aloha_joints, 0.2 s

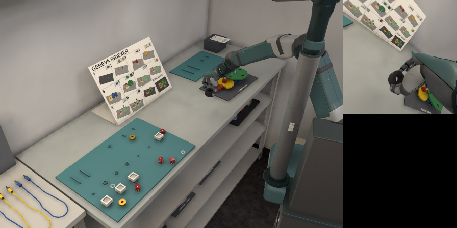R joints -56 28 97 18 0, 393 521 117, 0 0 -100, 56 83 0, 25, tips 15 19 124, 15 74 125, 7 45 63. Torso joints 592. Base. Camera -901 260 960, 75 27 -60, 33 -94 -1
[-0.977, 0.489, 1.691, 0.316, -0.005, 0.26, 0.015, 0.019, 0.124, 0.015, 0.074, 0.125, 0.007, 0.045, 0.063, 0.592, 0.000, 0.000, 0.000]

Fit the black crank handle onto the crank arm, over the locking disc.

[-0.973, 0.495, 1.684, 0.318, -0.007, 0.10, 0.016, 0.035, 0.121, 0.017, 0.058, 0.122, 0.007, 0.045, 0.063, 0.592, 0.017, 0.000, 0.000]
